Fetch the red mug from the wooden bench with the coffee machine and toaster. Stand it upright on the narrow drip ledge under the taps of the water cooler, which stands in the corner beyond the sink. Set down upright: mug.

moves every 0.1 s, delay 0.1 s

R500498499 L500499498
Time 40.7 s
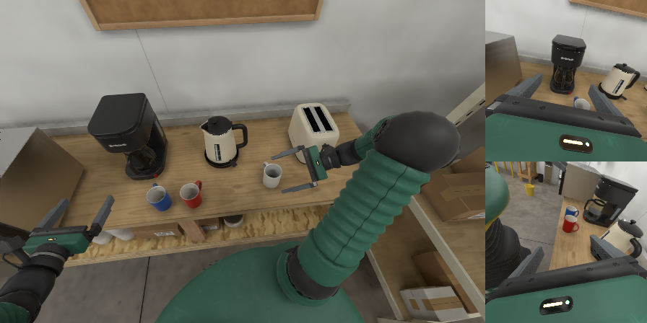C554 R531642342412547495472457586110e564551300 L390627310487530595599506512110e437542226 E469554

B498498501
B494492503
R501499498 B489484506
B484476508
B479469511
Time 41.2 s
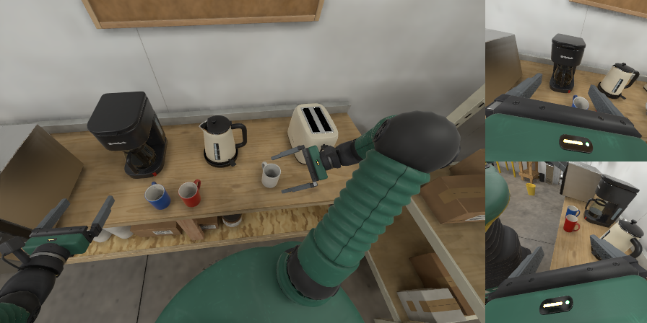C554 R532642342412548495471457586110e566551301 L391628310487530595599505512110e439542226 E469554

B474462513
B470456515
B467452517
B464449519
B463447519
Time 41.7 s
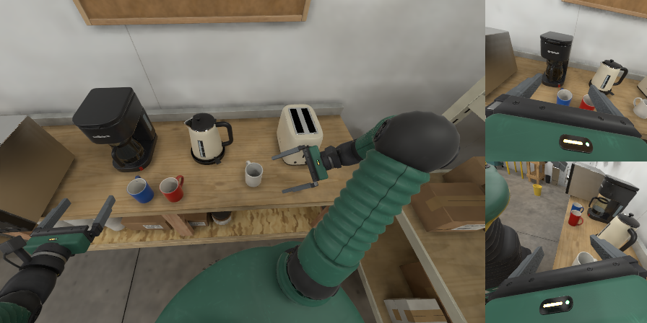C554 R532642342412548495472457586110e563552301 L390627311487530595599506512110e435542226 E469554

B462445519
B462445520
B463446520
B465448518
B467451517
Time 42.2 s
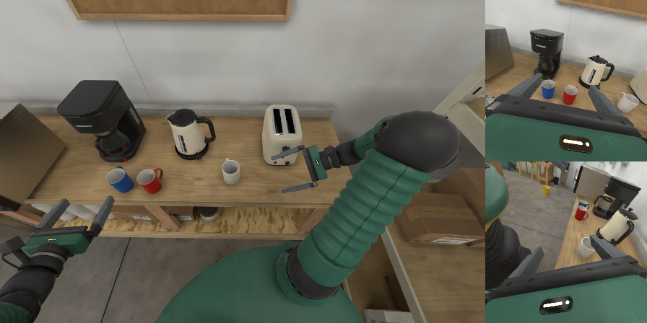C554 R531642342412547495472457586110e561551301 L389627310487529595599506512110e433542227 E469554

L499499500 B470456516
B473462514
B478469511
B483476508
B488484506
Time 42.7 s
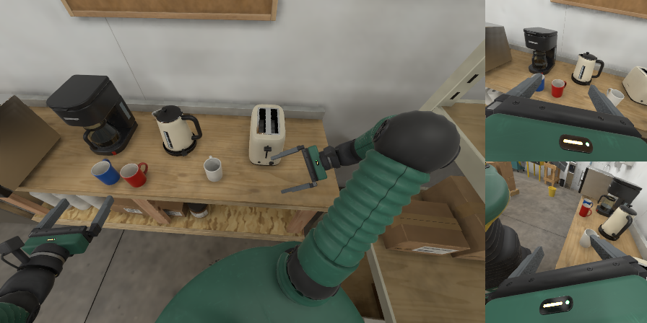C554 R530642342412547495472457586110e560551300 L388627310487530595599506512110e433542226 E469554

B494491503
hold
hold
hold
hold
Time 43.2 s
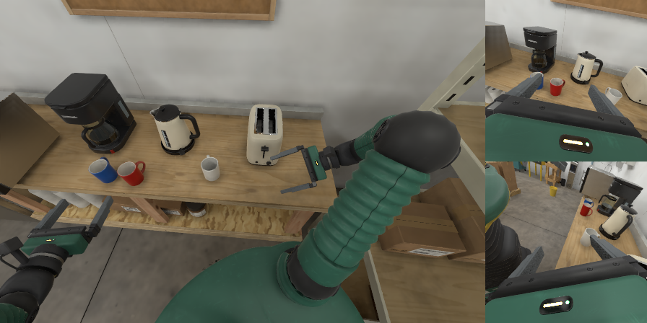C554 R530642342412548495472457586110e564551300 L389627310487530595599506512110e436542225 E469554

hold
hold
hold
hold
hold
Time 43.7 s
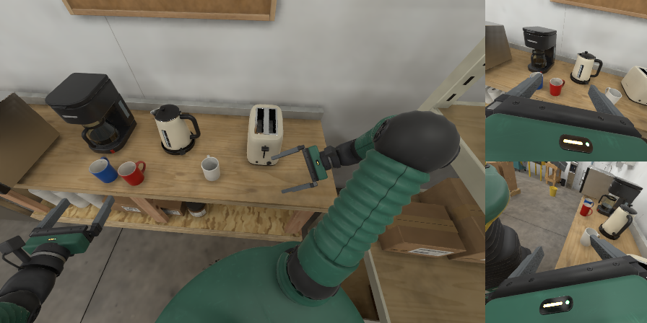C554 R531642342412547495472457586110e564551300 L390627310487530595599506512110e437542225 E469554

hold
L497509507499499499500
L494520516497498499500
L491530525495497498500
L489535530494497497500
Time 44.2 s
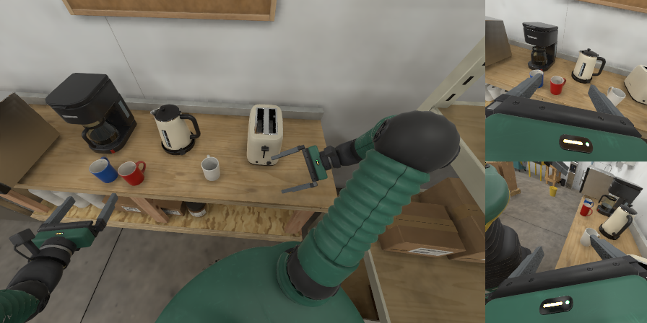C554 R531642342412547495472457586110e564551301 L387635317485534593599505514110e431545232 E469554

L489538532494497497500
L489538532494496498500
L489538532494495498500
L489538532494495498500
L490538532494496498500
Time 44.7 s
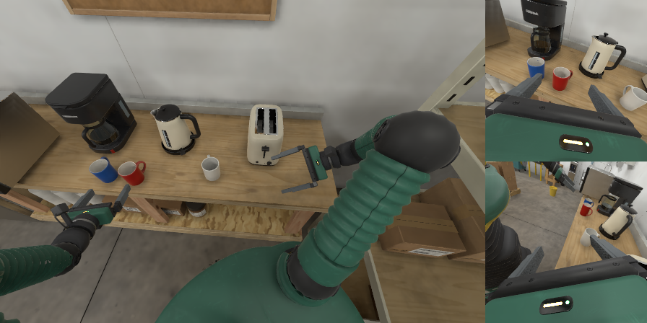C554 R531642342412547495472457586110e564551300 L381656335482544588598501520110e420557248 E469554

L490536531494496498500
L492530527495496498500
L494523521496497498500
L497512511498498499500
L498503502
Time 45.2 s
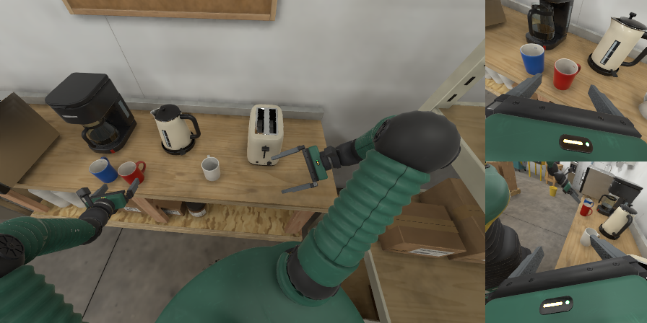C554 R531642342412547495472457586110e565551300 L378670348479551583597500524110e415568259 E469554

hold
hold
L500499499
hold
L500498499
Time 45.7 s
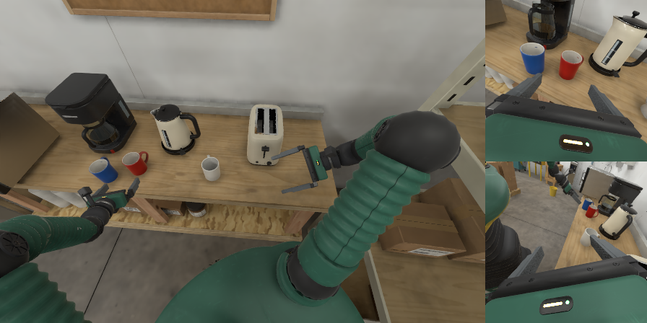C554 R531642342412547495472457586110e565551300 L377670348479551583597500525110e415568259 E469554

hold
hold
hold
L498502509500499500500
L496507520
L495512531500499500500
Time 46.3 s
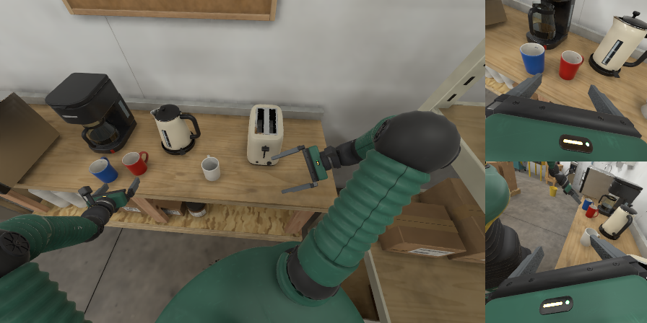C554 R531642342412547495472457586110e564551300 L377671351478551583597500525110e415570262 E469554

L494514537500498500500
L494515539
L493515539500498501500
L492517537500498501500
L492518535
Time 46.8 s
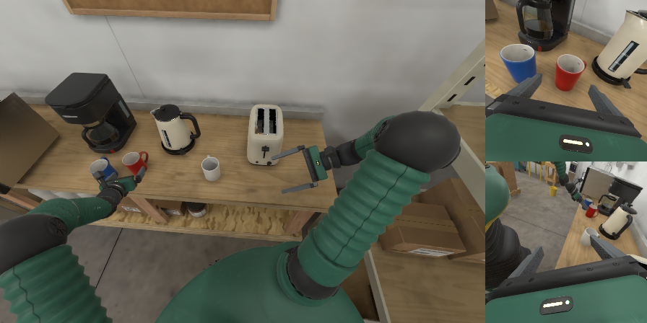C554 R531642342412547495472457586110e565551300 L374679369477552582596500527110e415582271 E469554

L491516529
L493513523
L494509516
L496506512
L497502506
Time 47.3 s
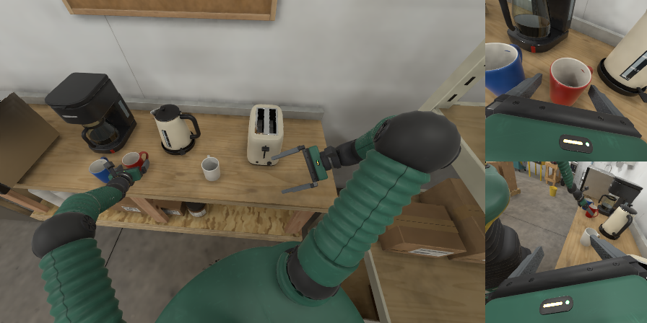C554 R531642342412547495472457586110e565551300 L370688384476552582596500528110e413600277 E469554

hold
hold
L500499498
hold
hold
L500498499500500500460
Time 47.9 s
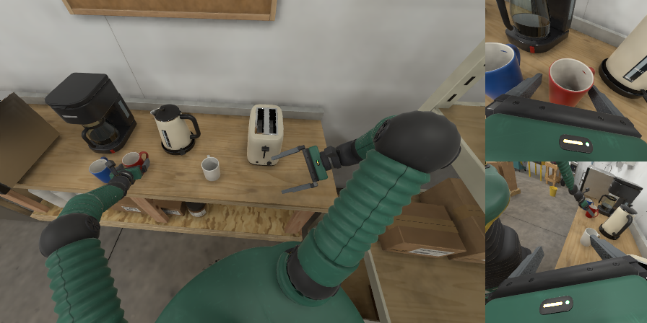C554 R531642342412547495472457586110e565551300 L369689386475552582596500528110e413601278 E469554

L500498499500500500460
L500498499500500500460
L500499498500500500466
hold
hold
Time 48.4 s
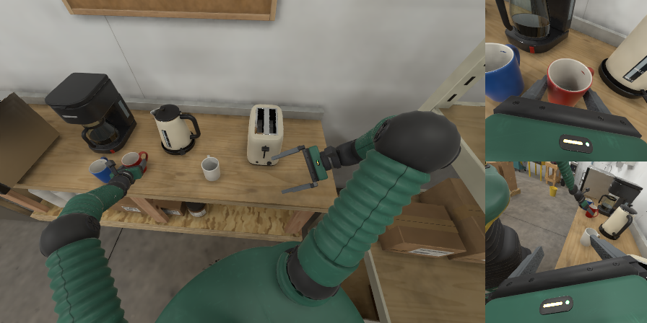C554 R531642342412547495472457586110e564551300 L369689386475552582596501528077e413601278 E469554

L500493497
L501483496
L502469496
L503459494
L505454490
L508453486
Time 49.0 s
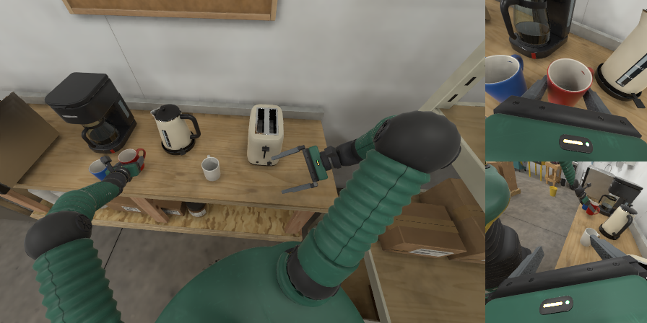C554 R531642342412547495472457586110e565551299 L370679384475552582596501529077e414592275 E469554

L512459479501501500500
L517467471501504499500
L521477464500507499500
L524486461500508500500e498473473
L526492459500508500500e500477476
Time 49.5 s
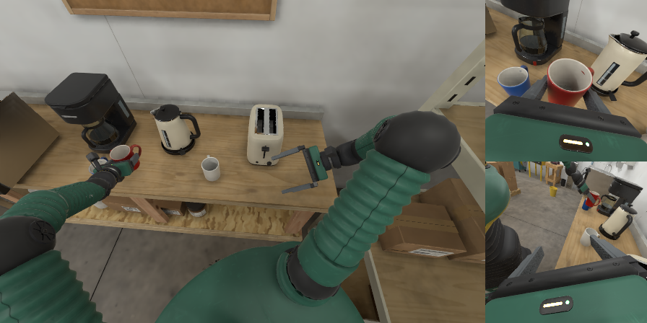C554 R531642342412547495472457586110e565551300 L379660370481552583597500523077e417568261 E469554

L527495458500507500500e501480478
L526496458500507500500e503481479
L526496458500507499500
L527496458500508499500
L527496458501508500500
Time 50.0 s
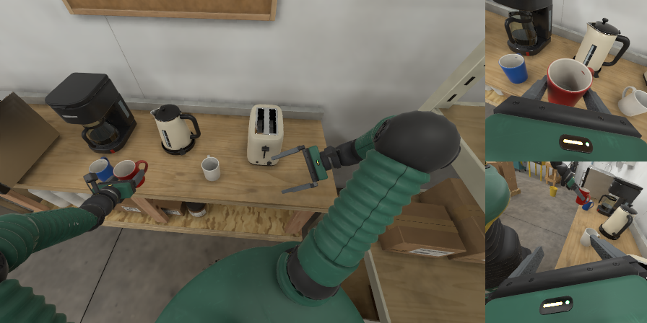C554 R531642342412547495472457586110e565551300 L392659351490552585599500512077e420559252 E469554

L526496459501507500500
L526496459500507500500
L523496462500507499500
L519497468500506499500
L513498478500504500500
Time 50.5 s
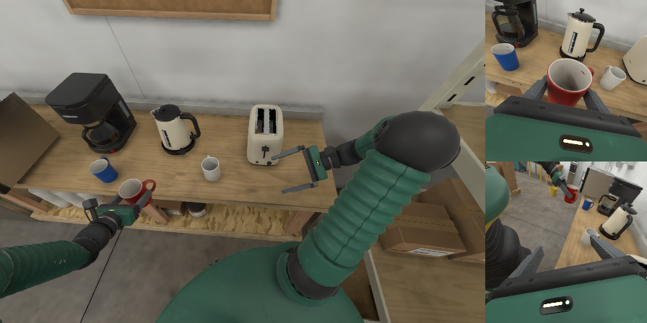C554 R531642342412547495472457586110e565551300 L406657329501552586600500498077e424551241 E469554

L506498490
hold
hold
hold
E508497
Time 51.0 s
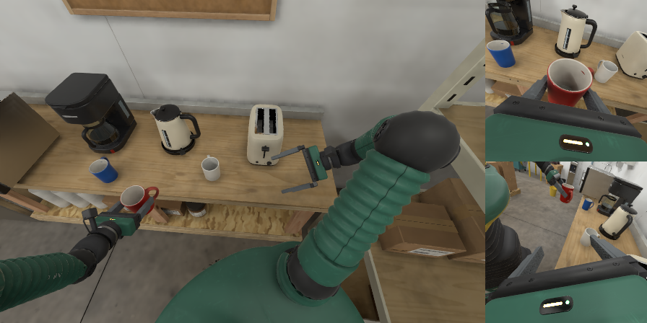C554 R531642342412547495472457586110e565551300 L409657325503552585600500496077e425550240 E469554

E532489
E564477
E594466
L500498498501500499500 E612460
E611460
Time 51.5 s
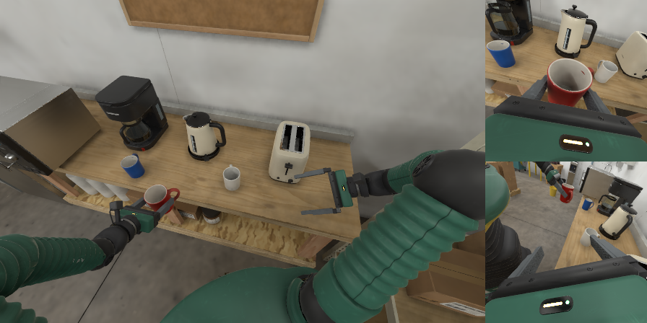C549 R554643332413547515492457590110e578553283 L431659342522552582596500474077e428552256 E482550

E592467
E558479
hold
hold
hold
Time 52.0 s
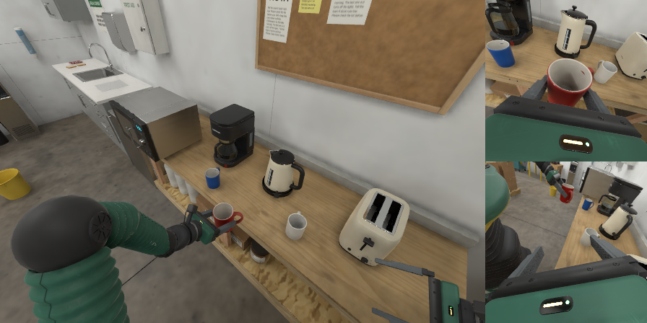C540 R592646297428547551531457585110e592555243 L485662360556551565575500434077e445555284 E508540

hold
hold
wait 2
B501501500
B503504501
B504507502
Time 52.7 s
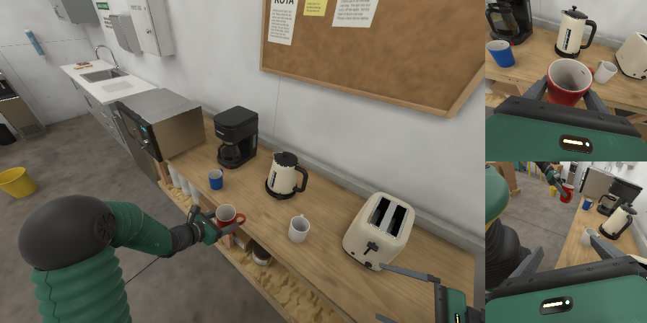C540 R592646296429547552532457584110e592556243 L487661360557551564575500434077e445555285 E509540

B506511503
B509514504
B511517505
B512520506
B514523507
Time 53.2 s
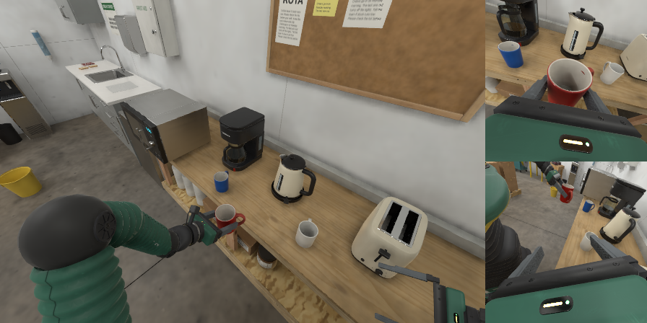C540 R591646296429547552532457584110e592555242 L486662360557551564575500434077e445555284 E509540

B516526507
B518529508
B520532509
B521535510
B522538511
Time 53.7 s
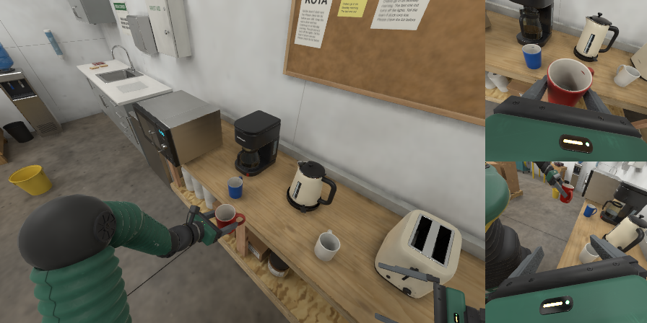C540 R591646296429547552532457584110e592555241 L486662360557552564575500434077e446555284 E509540

B524540511
B526542512
B528544513
B529547513
B530549514
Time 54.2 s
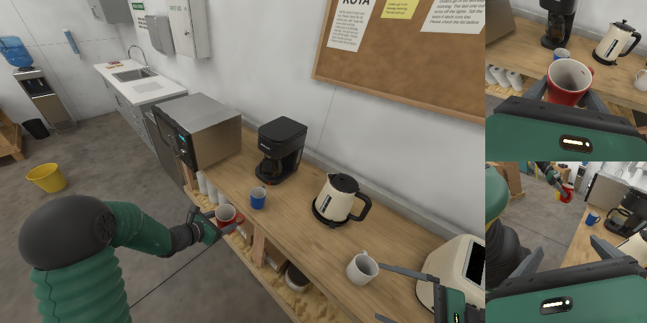C540 R592646296429547552532457584110e593555240 L486662360557551564575500434077e447555283 E509540

B531551515
B532553515
B533555515
B534557516
B535558516
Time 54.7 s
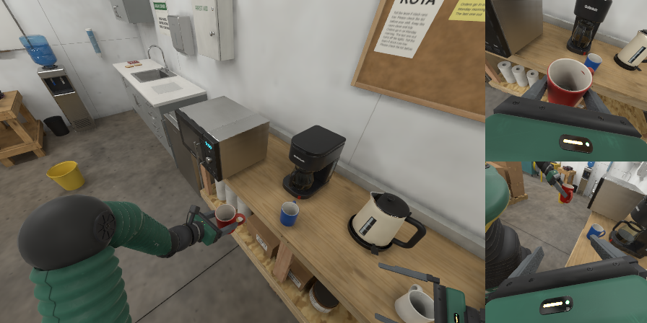C540 R592646296429547551532457584110e594555240 L486662360557551564575500434077e447555283 E509540

B535559517
B536561517
B537562517
B538562518
B538563518
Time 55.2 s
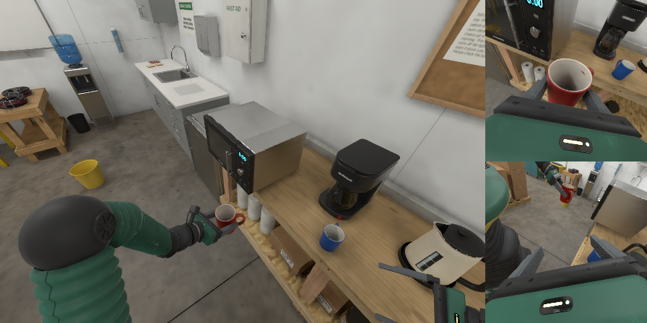C540 R592646296429547551532457584110e594555239 L486662360557551564575500434077e448555282 E509540

B538563518
B538564518
B538564518
B538564518
B539564518
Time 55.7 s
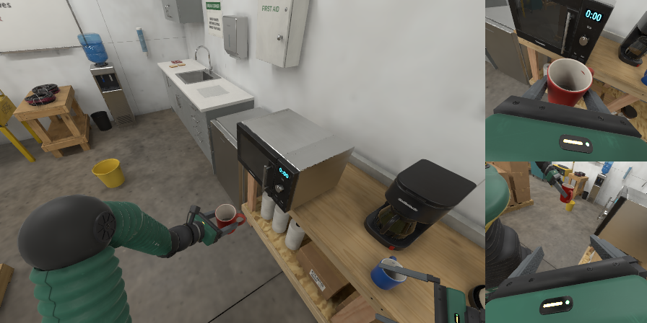C540 R592646296429547551532457584110e594555239 L486662360557552564575500434077e448555282 E509540

B539564518
B538563518
B537562517
L499497498 B537561517
B536561517
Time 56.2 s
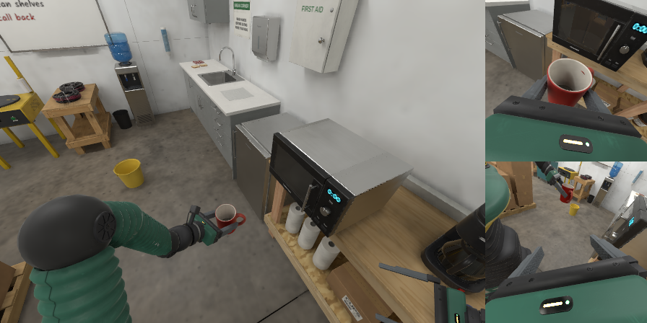C540 R592646296429547551532457584110e592556242 L487662360557551564575500434077e445555284 E509540

B536560517
B535558517
B534556516
B533555516
B533554515
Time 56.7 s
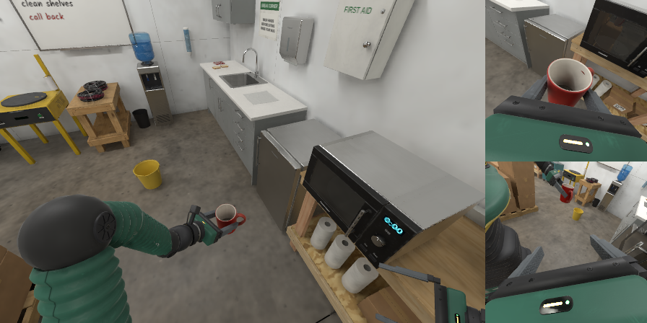C540 R592646296429547551532457584110e592556242 L487662360557552564575500434077e445555284 E509540

B531552514
B530550514
B529547514
B528545513
B526543512
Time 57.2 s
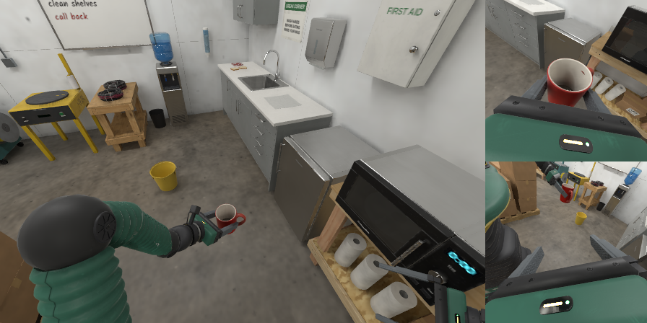C540 R592646296429548551532457584110e595556240 L487662360557551564575500434077e448555282 E509540

B524541511
B523538511
B522535510
B520532509
B518530509
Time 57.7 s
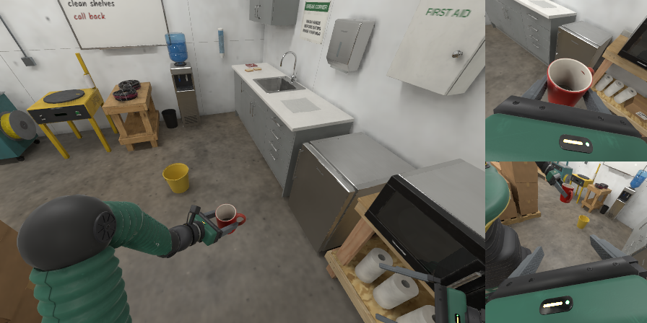C540 R593646296429548551532457584110e593556242 L487662360557551564575500434077e446555284 E509540

B516527508
B515524507
B513521506
B511518505
B509514504
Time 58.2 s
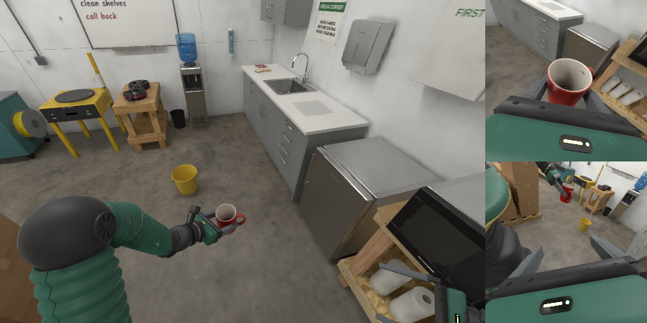C540 R593646296429548551532457584110e594556241 L487662360557551564575500434077e447555283 E509540

B507511503
B505508502
B503505501
hold
hold
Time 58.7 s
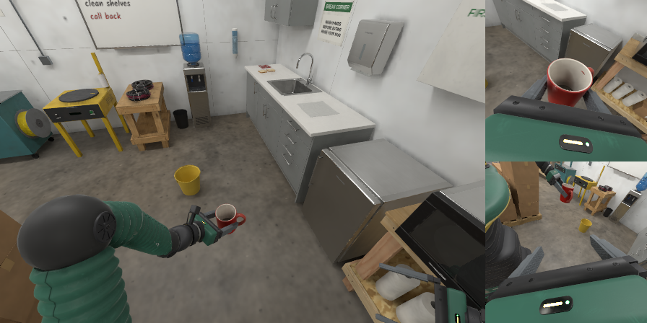C540 R593646296429548551532457584110e593556242 L487662360557551564575500434077e446555284 E509540

hold
B501500500
B503501500
B507502500
B511502499
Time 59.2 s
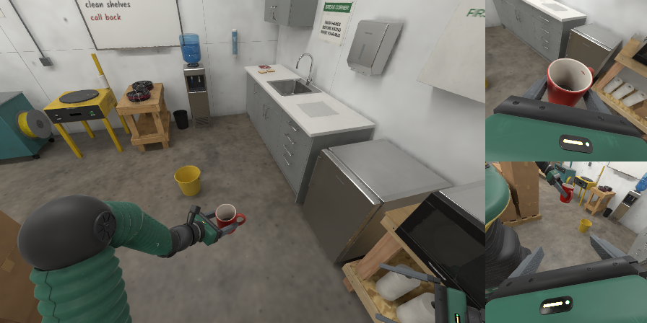C540 R592646296429547552532457584110e592556243 L487661360557551564575500434077e445555285 E509540

B514502499
B518503499
B522504499
B525505499
B528506499
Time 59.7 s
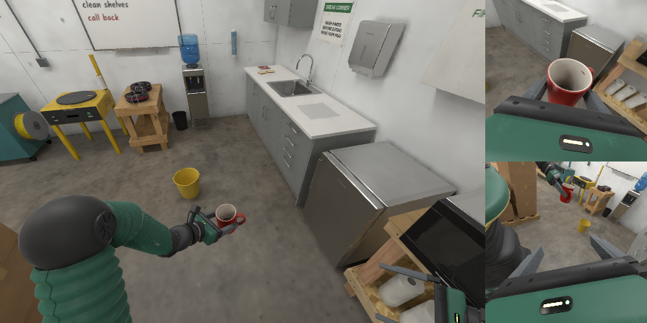C540 R592646296429547552532457584110e592556243 L487661360557552564575500434077e445555285 E509540

B531506498
B535506498
B538507498
B541508498
B544509498
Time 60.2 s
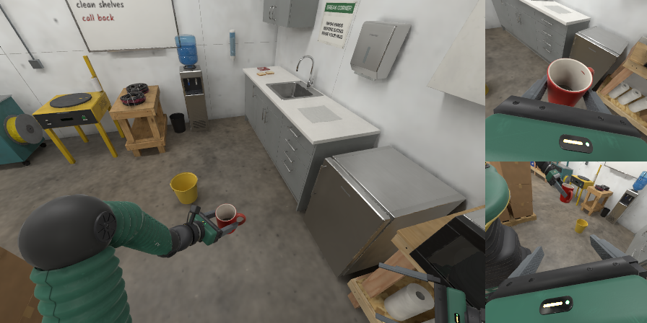C540 R592646296429547552532457584110e592556241 L487661360557551564575500434077e445555283 E509540

B548509498
B550509497
B552510497
B555511497
B558511497
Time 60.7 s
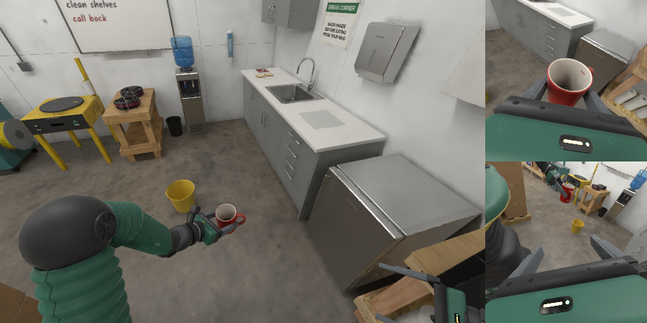C540 R592646296429547552532457584110e592556243 L487661360557551564575500434077e445555285 E509540

B560511497
B561512497
B563512497
B565512497
B567513497
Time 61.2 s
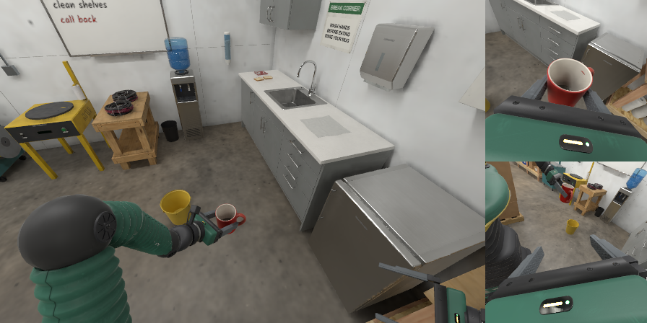C540 R592646296429547552532457584110e592556243 L487661360557551564575500434077e445555285 E509540

B569513497
B570513496
B570513496
B571514497
B573514497
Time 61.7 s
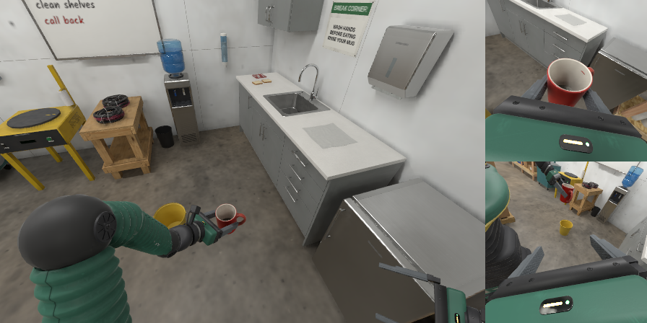C540 R592646296429547551532457584110e592556238 L487662360557552564575500434077e445555280 E509540

B573514496
B573513496
B573514496
B573514496
B573514496
